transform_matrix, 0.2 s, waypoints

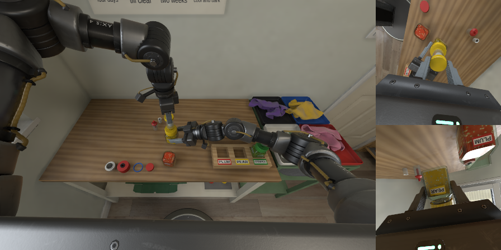R 503 76 117, 17 88 -44, -98 19 -1, 58. L 506 88 252, 0 0 -100, 97 23 0, 39. Base. Camera 126 1 680, 62 1 -79, 2 -100 0
right matrix: -0.078 -0.982 0.174 0.503 -0.432 0.191 0.882 0.076 -0.899 -0.006 -0.438 0.117; gripper: 0.058
left matrix: -0.230 0.973 -0.003 0.506 0.973 0.230 -0.002 0.088 -0.001 -0.003 -1.000 0.252; gripper: 0.039
base: 0.000 0.000 0.000

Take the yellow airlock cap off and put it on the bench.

right matrix: -0.077 -0.982 0.175 0.503 -0.429 0.191 0.883 0.076 -0.900 -0.007 -0.436 0.118; gripper: 0.045
left matrix: -0.230 0.973 -0.003 0.505 0.973 0.230 -0.001 0.088 0.000 -0.003 -1.000 0.261; gripper: 0.030
